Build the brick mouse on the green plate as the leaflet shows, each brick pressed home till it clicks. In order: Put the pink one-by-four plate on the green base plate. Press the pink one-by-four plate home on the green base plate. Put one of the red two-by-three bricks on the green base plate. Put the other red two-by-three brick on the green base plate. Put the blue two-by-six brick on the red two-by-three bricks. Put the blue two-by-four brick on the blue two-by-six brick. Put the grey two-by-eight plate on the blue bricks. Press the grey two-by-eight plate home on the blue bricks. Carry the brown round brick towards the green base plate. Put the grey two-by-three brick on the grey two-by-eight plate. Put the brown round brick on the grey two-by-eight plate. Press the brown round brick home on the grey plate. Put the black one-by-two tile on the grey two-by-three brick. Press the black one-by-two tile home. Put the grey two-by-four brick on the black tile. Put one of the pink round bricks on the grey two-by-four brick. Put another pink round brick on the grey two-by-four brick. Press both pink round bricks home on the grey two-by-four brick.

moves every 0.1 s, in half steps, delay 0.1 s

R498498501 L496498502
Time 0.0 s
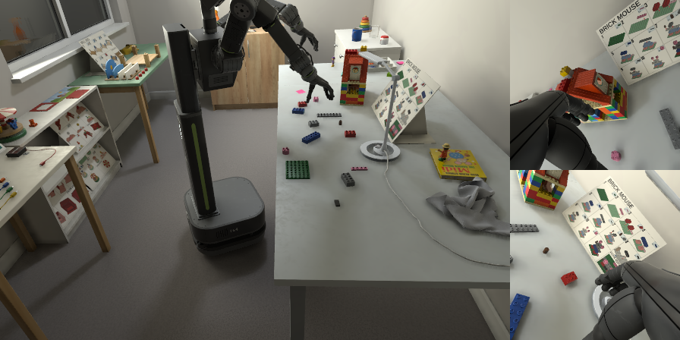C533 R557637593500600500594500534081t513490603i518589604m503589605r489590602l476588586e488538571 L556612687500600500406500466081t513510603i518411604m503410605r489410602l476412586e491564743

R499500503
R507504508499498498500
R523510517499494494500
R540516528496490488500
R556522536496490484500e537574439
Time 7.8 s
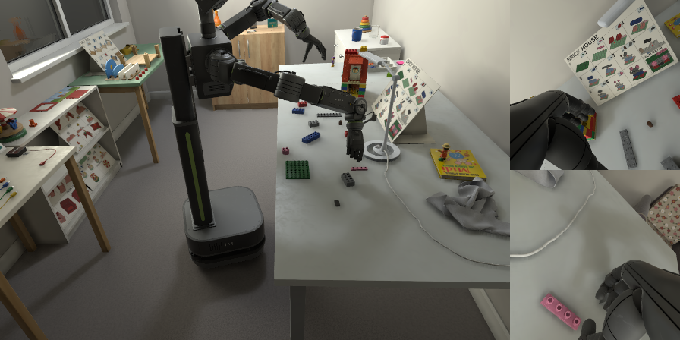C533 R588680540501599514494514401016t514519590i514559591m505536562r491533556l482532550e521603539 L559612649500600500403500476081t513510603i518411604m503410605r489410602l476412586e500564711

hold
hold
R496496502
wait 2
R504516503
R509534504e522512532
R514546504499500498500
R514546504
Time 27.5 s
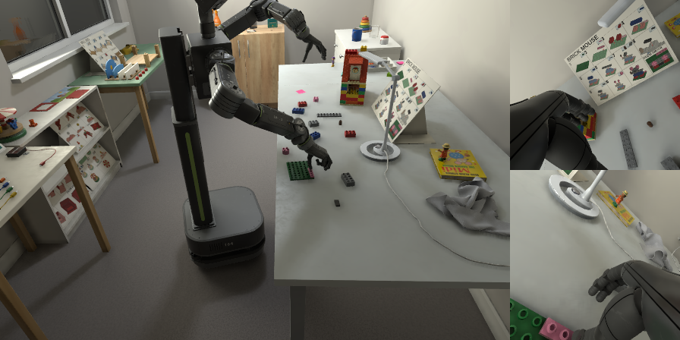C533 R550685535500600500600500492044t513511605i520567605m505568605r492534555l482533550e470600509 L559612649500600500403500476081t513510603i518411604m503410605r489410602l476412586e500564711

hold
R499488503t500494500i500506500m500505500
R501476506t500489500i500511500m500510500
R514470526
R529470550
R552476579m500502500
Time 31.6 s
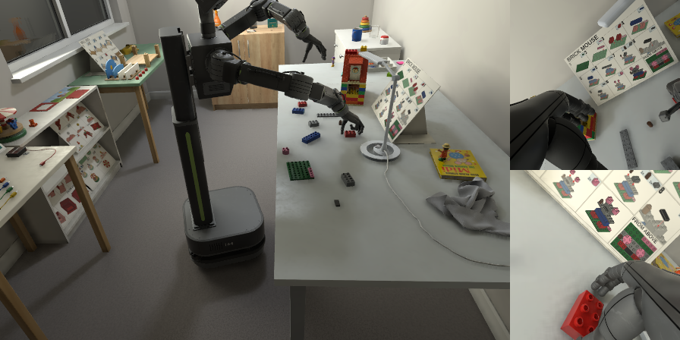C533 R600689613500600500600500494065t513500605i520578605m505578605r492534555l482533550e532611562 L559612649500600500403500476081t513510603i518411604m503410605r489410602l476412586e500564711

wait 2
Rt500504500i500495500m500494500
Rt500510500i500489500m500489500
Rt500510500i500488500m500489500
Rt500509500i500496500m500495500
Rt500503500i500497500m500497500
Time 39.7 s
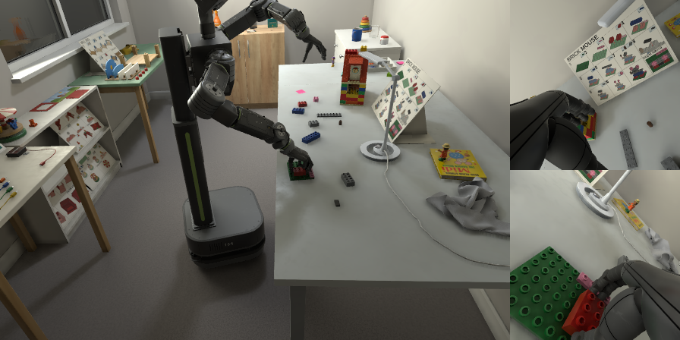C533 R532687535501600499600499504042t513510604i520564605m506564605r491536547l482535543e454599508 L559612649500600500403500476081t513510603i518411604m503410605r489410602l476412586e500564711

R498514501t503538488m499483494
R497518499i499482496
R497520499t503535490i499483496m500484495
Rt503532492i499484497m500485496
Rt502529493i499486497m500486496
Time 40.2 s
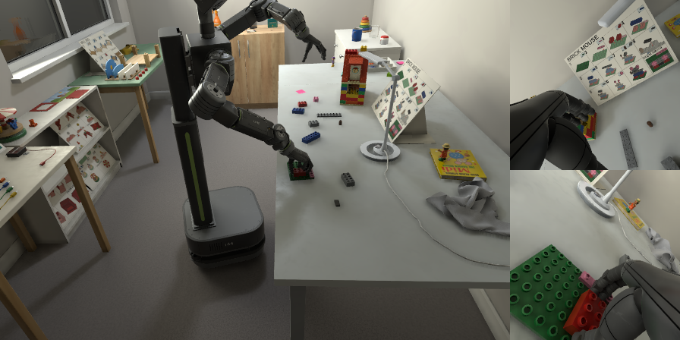C533 R532689535501600499600499504041t513510604i519564605m505564605r491536547l482535543e454600508 L559612649500600500403500476081t513510603i518411604m503410605r489410602l476412586e500564711

R497506499t502527495i499487498m500488497
R497500499t502525495i499488498
R497498499t502524496m500489498
Ri499489498
Rm500489497
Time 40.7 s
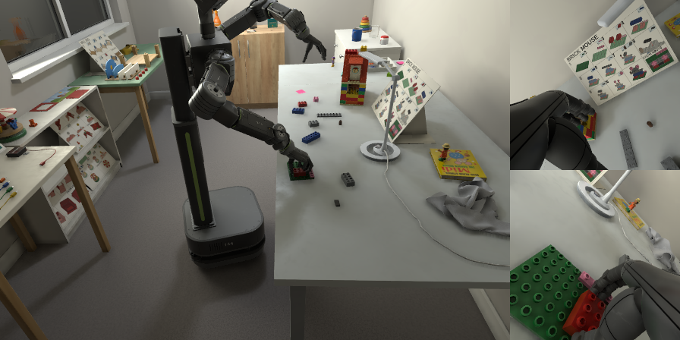C533 R532688535501600499600499504042t513509604i519564605m505564605r491536547l482535543e454599508 L559612649500600500403500476081t513510603i518411604m503410605r489410602l476412586e500564711

Rt501526495i499488498
Rt501527495m500488497
Rt501521497i500490499m500490498
R496498502t500507500i500497500m500497500
R496496502t500499500i500501500m500501500
R496496502t500499500
R498492501t500499500i500502500m500502500
R498482501t500498500i500502500m500502500
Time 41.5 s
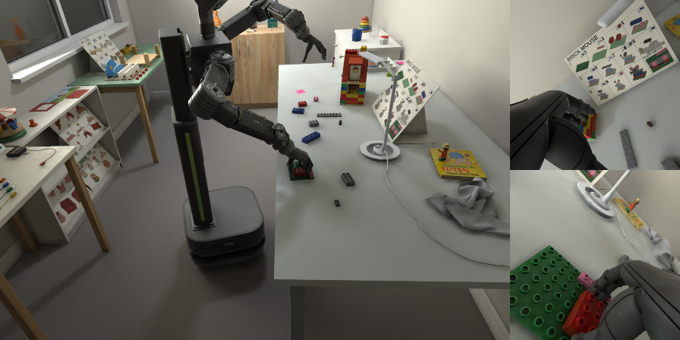C533 R532688535501600499600499504046t513507604i520565605m506565606r491536547l482535543e454599508 L559612649500600500403500476081t513510603i518411604m503410605r489410602l476412586e500564711

R498470501t500495500i500506500m500506500r500499501l500499501
R498452501t500492500i500511500m500511500r500500503l500500502
R498438501t500495500i500510500m500510500r500499503l500498504
R498434501r500499506l500499502
R496440502l501498503e480472504
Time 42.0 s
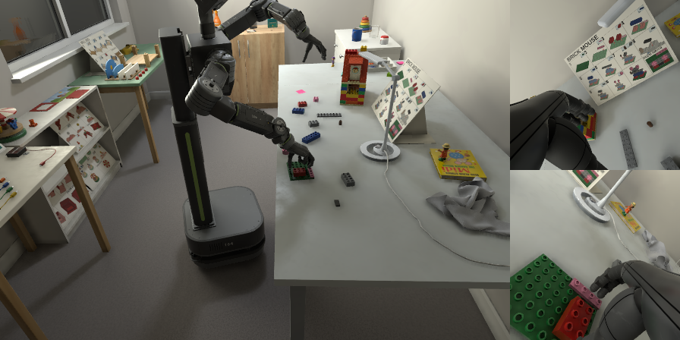C533 R532680535501600499600499504063t513500605i520576606m506576606r491535550l482534545e451595509 L559612649500600500403500476081t513510603i518411604m503410605r489410602l476412586e500564711

R496460502r500499504e486484503
R498480501l501499502e492496502
hold
Rt500501500l500500501
hold
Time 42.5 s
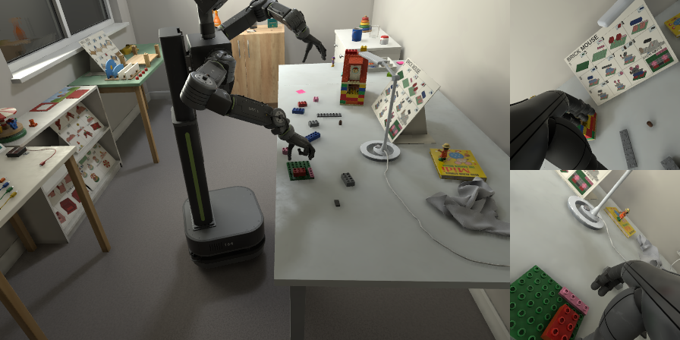C533 R532673535501600499600499504066t513500604i520578606m506578606r492534555l482532548e448591509 L559612649500600500403500476081t513510603i518411604m503410605r489410602l476412586e500564711

hold
Rl500500501 B501506498
B504517494
Rl500501501 B507530490
B510540486
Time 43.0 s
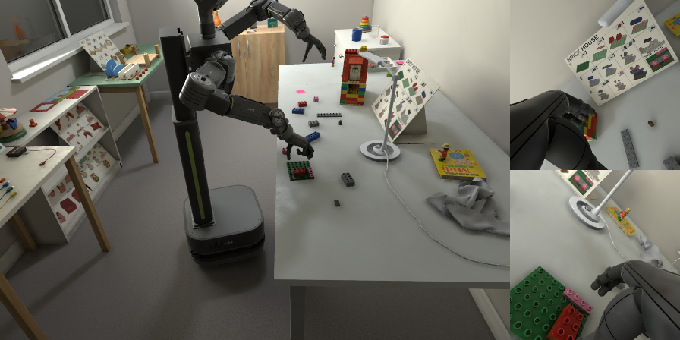C533 R531673538501600499600499503065t513501604i520578606m506578606r492534555l482532550e447591513 L559611651500600501403500477081t513510603i518411604m503410605r489410602l476412586e500564714

B512549483
B514556481
B515559480
B515560480
B515559480
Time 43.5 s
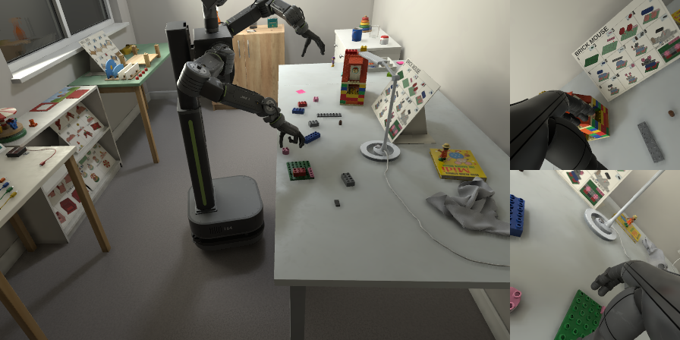C533 R525672562501600499600499496065t513501604i520578606m506578606r492534555l482533550e439591540 L561612674500600500401500484081t513510603i518411604m503410605r489410602l476412586e506564738

B514556481
B512550483
B510541486
B508530490
B504519494
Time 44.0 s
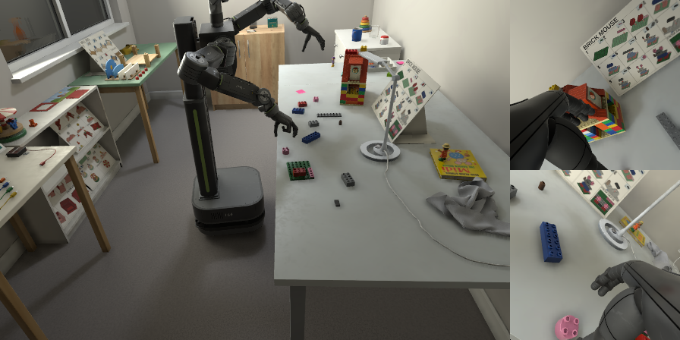C533 R520672584501600498599499490065t513501604i520578606m506578606r492534555l482533550e434591569 L564612694500600500400500490081t513510603i518411604m503410605r489410602l476412586e514564761

hold
hold
hold
hold
hold
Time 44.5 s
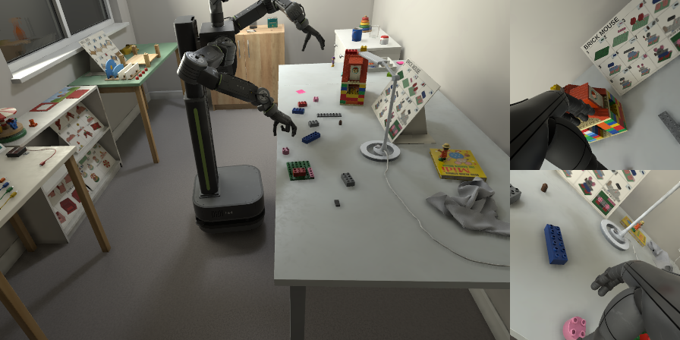C533 R520673586501600499599499489065t513501604i520578606m506578606r492534555l482533550e433591574 L564611694500600500400500491081t513510603i518411604m503410605r489410602l476412586e515564765

hold
hold
hold
L497498499
hold
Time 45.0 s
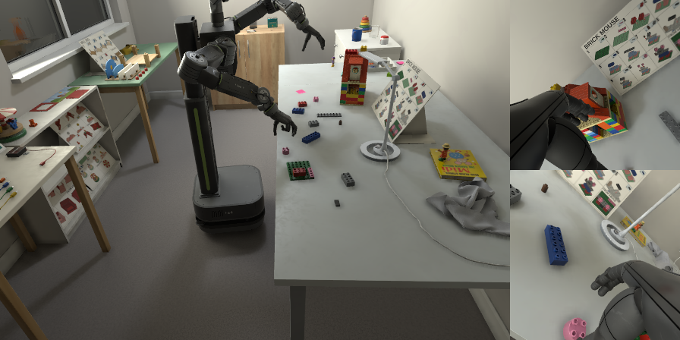C533 R520673586501600499599499489065t513501604i520578606m506578606r492534555l482533550e433591574 L564612695500600500400500491081t513510603i518411604m503410605r489410602l476412586e515564766

hold
R516498525500498500500
R537500551
R557500581500496500500
R570500601500494500500
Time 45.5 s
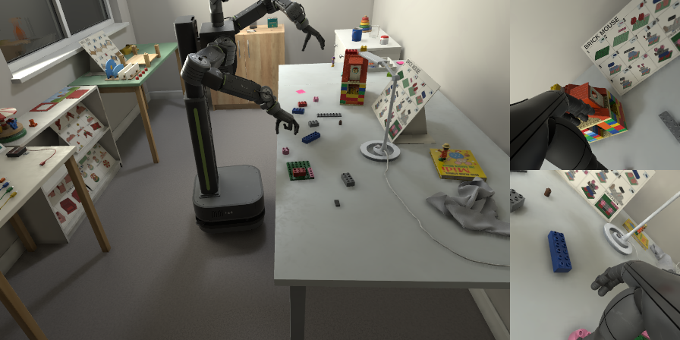C533 R524673591500600499599500490065t513501604i520578606m506578606r492534555l482533550e436593573 L564611695500600500400500491081t513510603i518411604m503410605r489410602l476412586e515564765

R575500618500492500500
R576500627500492500500
R568500634502492499500
R562500637501494497500
R556502638501494497500
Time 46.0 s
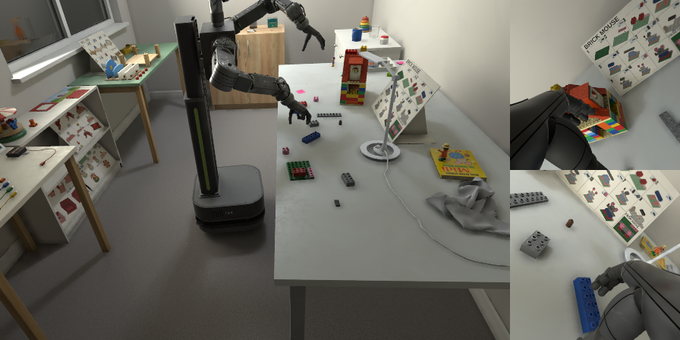C533 R542673621500600499600500496065t513501604i520578606m506578606r492534555l482533550e469601571 L564612695500600500400500491081t513510603i518411604m503410605r489410602l476412586e515564765

R551502641499494498500e653520547
R545502642500492500500e650516562
R541500644500492500500
R535500645500492500500
R528498649502494499500
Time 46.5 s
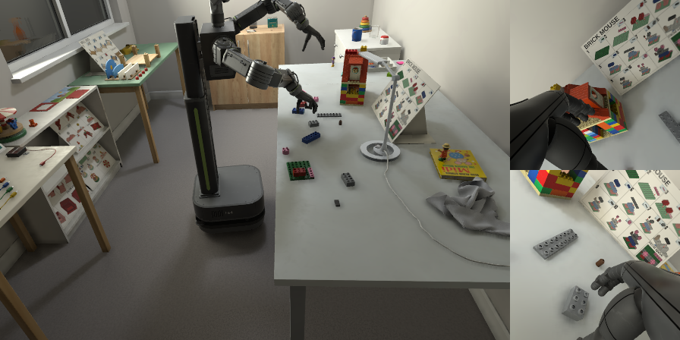C533 R551674649500600499600500500065t513501604i520578606m506578606r492534555l482533550e496604581 L564612695500600500400500491081t513510603i518411604m503410605r489410602l476412586e515565765

R521500648502494499500
R515500649502494499500e597520616
R507500651502492499500e592500628
R501500649502492499500e587472640
R495500639e574452642
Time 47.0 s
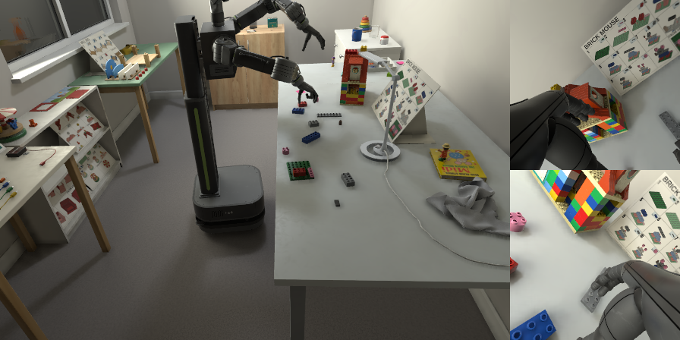C533 R556675682500600500600500505065t513501604i520578606m506578606r492534555l482533550e520608606 L564612695500600500400500491081t513510603i518411604m503410605r489410602l476412586e515564765

R492496625500494500500e556444638
R491496601e536460613
R489498576500496500500e522472586
R492500545e511486553
hold
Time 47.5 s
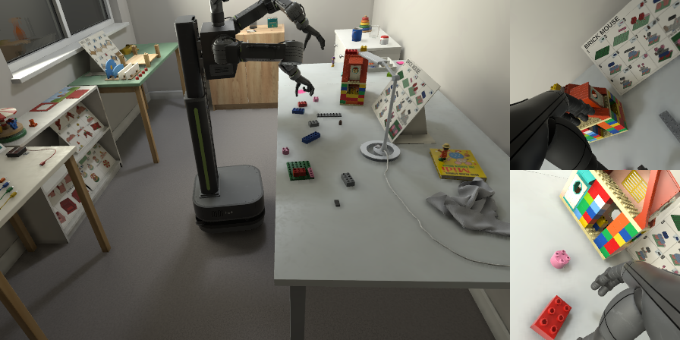C533 R554675706499600499600501509065t513501604i520578606m506578606r492534555l482533550e532599633 L564612695500600500400500491081t513510603i518411604m503410605r489410602l476412586e515564765

hold
hold
R497520504
R496540509501502497500
R494554515
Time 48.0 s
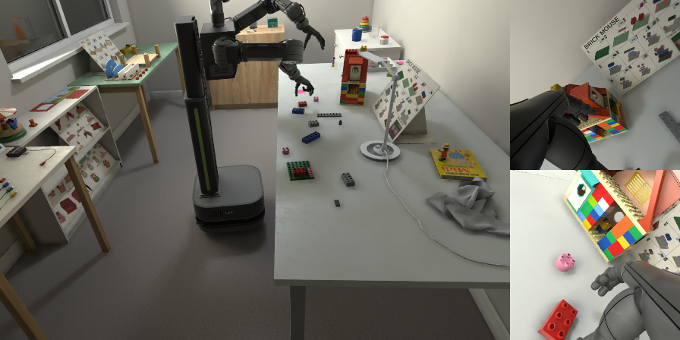C533 R554677707500600500600500509065t513501604i520578606m506578606r492534555l482533550e532599636 L564611695500600500400500491081t513510603i518411604m503410605r489410602l476412586e515565765

R496552514
R496546509
R496538505
R496528500e499516510
R497520499
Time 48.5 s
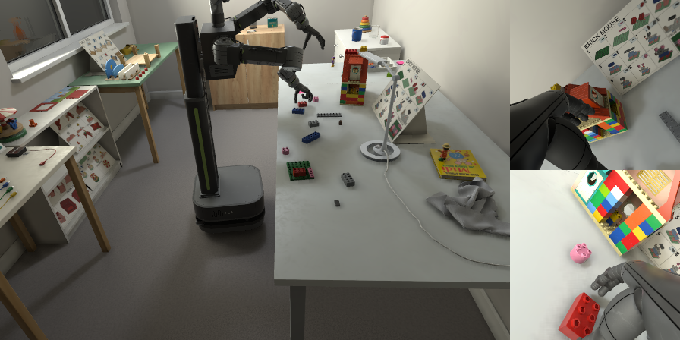C533 R554687710500600500600500508065t513501604i520578606m506578606r492534555l482533550e532607640 L564612695500600500400500491081t513510603i518411604m503410605r489410602l476412586e515565765

hold
hold
R498500501
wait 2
Rt500506500i500495500m500495500
Rt500511500i500490500m500489500
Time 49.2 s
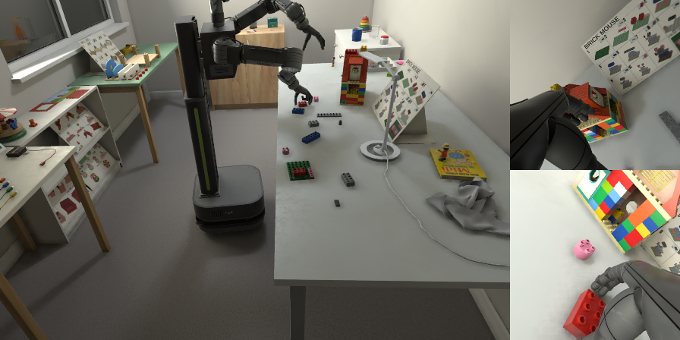C533 R553689710501600500600499508064t513501604i520578606m506578606r492534555l482533550e532608641 L564612695500600500400500491081t513510603i518411604m503410605r489410602l476412586e515564765

Rt500512500i500489500m500488500
Rt500505500i500499500m500498499
Rt501516498i499493499m499493498r500500499l500500498
Rt502530493i499486498m499486496r500500497
Rt503536488i499481497m499481495l501500498
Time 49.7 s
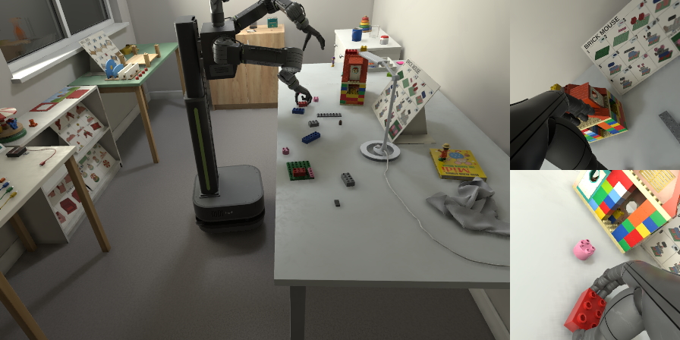C533 R553689710501600500600499508043t513513604i519569605m505568605r492534555l482533549e532608641 L564612695500600500400500491081t513510603i518411604m503410605r489410602l476412586e515564765

Rt502533489i499482497m500483495r500500498l501500498
Rt502531490m500482495r500500498
Rt501526493i499485498m500486497r500500498l500500498
Rt501520496i499489499m499489498r500500498l500500498
Rt501515498i499492499m499492499r500500498
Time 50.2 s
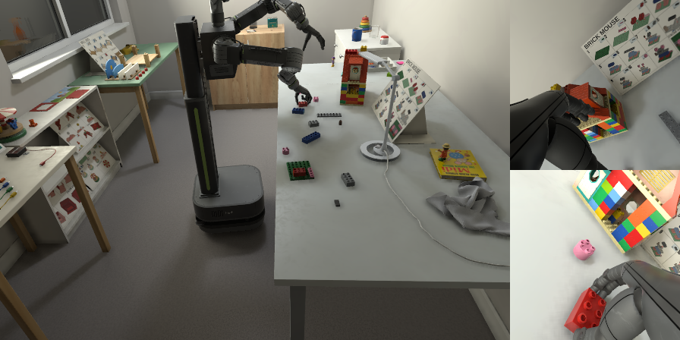C533 R553689710501600500600499508042t512513604i520568605m506568605r492534551l482533546e532608641 L564612695500600500400500491081t513510603i518411604m503410605r489410602l476412586e515564765

R497494499t501510498i499494499m500493499r500500498l500501498
R498486501t501508499i500495499m500495499r500501498
R498474501t501507500i500496500
R498464501t501512499i500494500m500493499l500501499
R497454499t501519497i499492499m500491498r500501500
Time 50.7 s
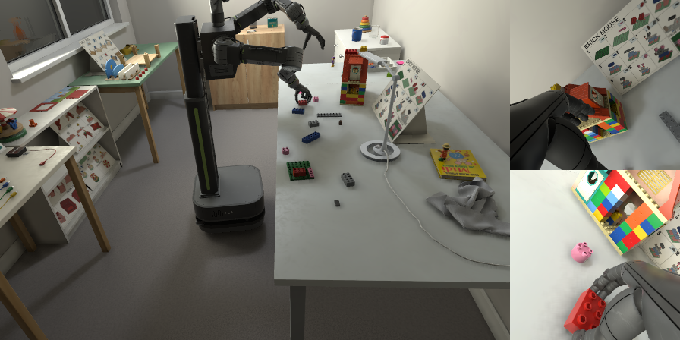C533 R553686710501600500600499508044t513511605i520567605m505567605r492534548l482534544e532606640 L564612695500600500400500491081t513510603i518411604m503410605r489410602l476412586e515564765

R499446498t501524495i499489499m500489498r500501499e502464492
R498452501
R498468501t501522496r500501499
Rt501520496i499490499m499490498
Rt501518497i499491499
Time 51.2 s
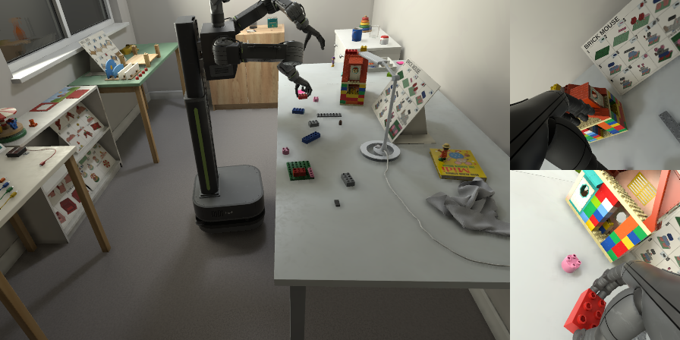C533 R553678710501600500600499508043t512512605i520567606m506567605r492536547l482535543e533601639 L564611695500600500400500491081t513510603i518411604m503410605r489410602l476412586e515565765

Rt501516497i499492499m500492498
Rt501515498i500493499
R496500484t501514498m500493499
R491500455
R488498418t501515497e487488425
R482496387500502500500e476484397
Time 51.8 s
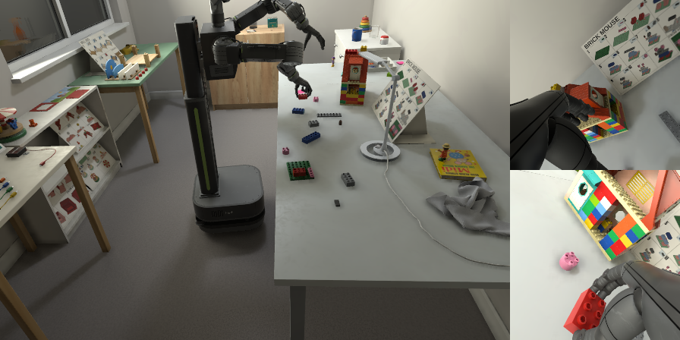C533 R553678707501600500600499508043t512512605i520567605m506567605r492536547l482535543e532601636 L564612695500600500400500491081t513510603i518411604m503410605r489410602l476412586e515565765

R479496364501502502500t501516497m500492498e462482375
R476500354501502502500t502517497i499492499m500491498e446484363
R476500350e429486361
R476498350e405504354
R476498350499502503500e378526350
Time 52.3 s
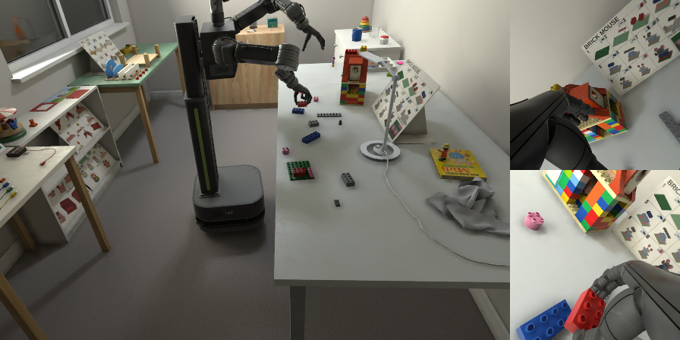C533 R549677674501600501600499507043t513512604i520567605m506567605r492536547l482535543e519597602 L564611695500600500400500491081t513510603i518411604m503410605r489410602l476412586e515564765

R473500349e355534358
R474500346498502501500
R475502348
R476500350500502500500
R477498351500504500500
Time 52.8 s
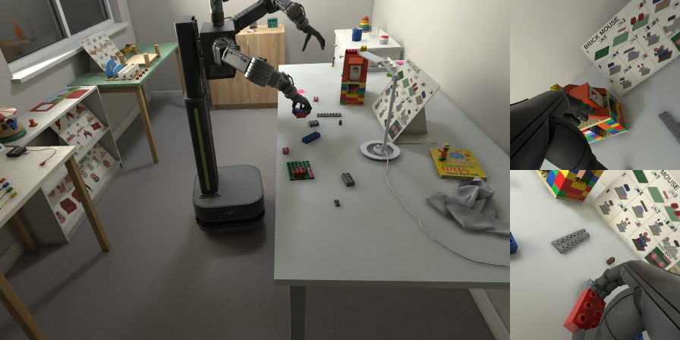C533 R544677644500600501600500507043t513512604i520567605m506567605r492536547l482535543e492601579 L564612695500600500400500491081t513510603i518411604m503410605r489410602l476412586e515564765

R476498350
R475496348
R476496347
R478496346500502500500t500516497
R478498346
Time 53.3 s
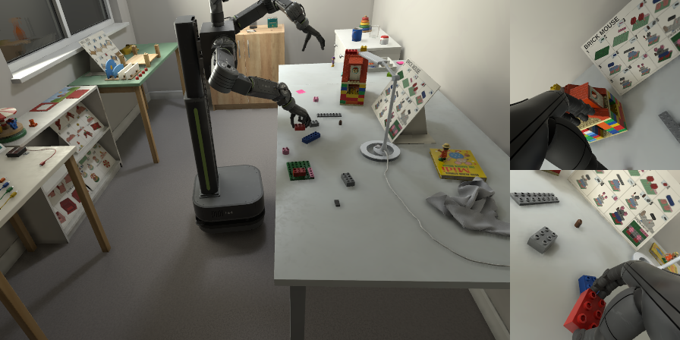C533 R539677610499600502600500505043t513512604i520567605m506567605r492536547l482535543e459601570 L564612695500600500400500491081t513510603i518411604m503410605r489410602l476412586e515564766

R478496346
R476496347498502501500e461484503
R476496347e474490503
R477496356e485502501
R478498366t501515498i499493499m499492498e494510501
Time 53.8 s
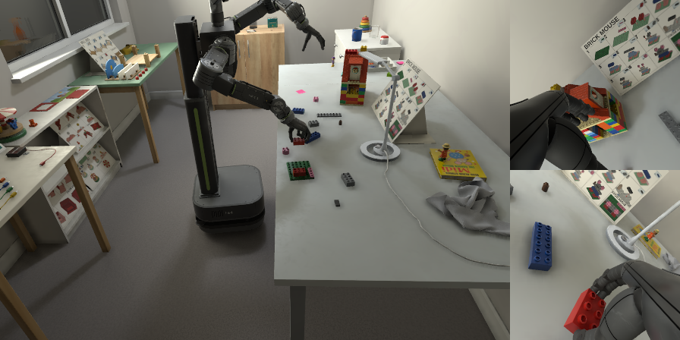C533 R534677572498600502600502504043t513512604i520567605m506567605r492536547l482535543e445598571 L564611695500600500400500491081t513510603i518411604m503410605r489410602l476412586e515564766

R481504390499502498500
R487514416
R492516447
R496514475t502517497i500492499
R496508493
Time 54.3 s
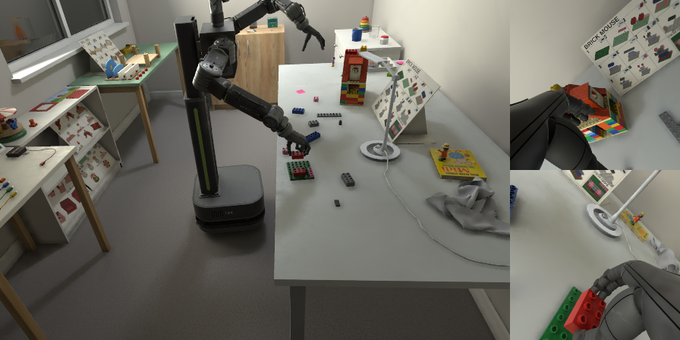C533 R531680552499600502600501503043t513512604i519567605m505567605r492536547l482535543e447601571 L564612695500600500400500491081t513510603i518411604m503410605r489410602l476412586e515565766

hold
hold
hold
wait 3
R500496504t500517498
hold
